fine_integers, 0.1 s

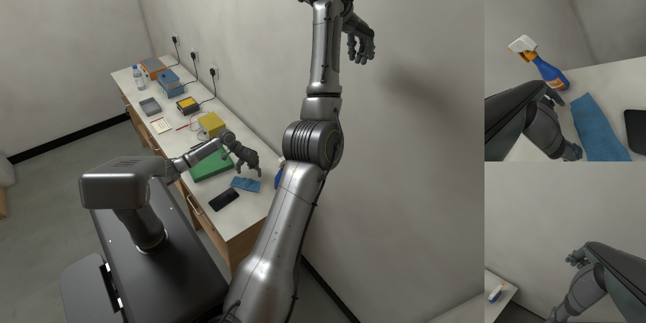R 699 122 1627, 0 0 -100, 100 0 0, 114, tips 18 -13 147, 25 124 148, 5 125 149, -15 125 145, -33 123 122. L 601 433 906, 0 -1 -100, -67 75 -1, 62, tips 18 -1 148, 18 -110 149, 8 -52 88, -11 -48 78, -26 -47 70. Camera 76 -340 2038, 35 57 -74, 83 -56 -3
69929,12184,162733,-22210,-22217,50,11420,1775,-1269,14697,2509,12409,14842,470,12465,14913,-1493,12509,14473,-3343,12295,12239,60062,43257,90617,11198,-29317,114,6170,1790,-119,14818,1792,-10956,14939,771,-5182,8783,-1139,-4819,7840,-2570,-4657,7046

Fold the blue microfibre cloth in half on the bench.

69922,12191,162740,-22211,-22218,46,11420,1774,-1263,14699,2510,12407,14843,469,12463,14914,-1494,12507,14473,-3344,12294,12240,60327,42716,89675,11721,-29169,133,4798,1790,-1211,14817,1792,-9960,14940,772,-5184,8795,-1140,-4824,7824,-2552,-4658,7050
